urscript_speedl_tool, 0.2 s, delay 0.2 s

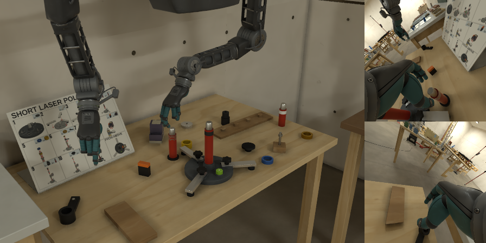R -273 592 1033, 0 100 0, 9 0 -100, 29, tips 15 16 124, 15 77 126, 6 43 74, -10 40 66. L -55 641 1376, 0 100 0, 57 0 82, 54, tips 15 -12 125, 24 -81 125, 7 -82 126, -10 -40 66. Base. Camera 805, -1 42 91, 100 2 0

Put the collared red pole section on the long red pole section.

speedl(in_tool([0.000, 0.000, 0.000, 0.00, 0.00, 0.00]), a=5) # right
rq_move(178) # right
set_thumb([0.000, 0.000, 0.000]) # right
set_index([0.000, 0.000, 0.000]) # right
set_middle([0.000, 0.000, 0.000]) # right
set_ring([0.000, 0.000, 0.000]) # right
speedl(in_tool([-0.003, 0.000, 0.025, 0.00, 0.00, 0.00]), a=5) # left
rq_move(110) # left
set_thumb([0.000, 0.000, 0.000]) # left
set_index([0.000, 0.000, 0.000]) # left
set_middle([0.000, 0.000, 0.000]) # left
set_ring([0.000, 0.000, 0.000]) # left
set_base([0.000, 0.000, 0.00])
